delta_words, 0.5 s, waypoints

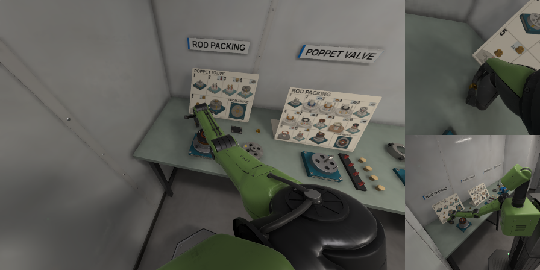R -37 636 656, 0 100 0, -16 0 99, 5, tips 18 32 106, 19 60 108, 7 44 71, -10 41 63. Base. Head -26 49. Camera 638, 0 75 66, 100 0 0

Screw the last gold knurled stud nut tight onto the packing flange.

R left 2 up 86 near 23 cw 1 close 5t500507497i501491496m500500495r500501495 B500500500
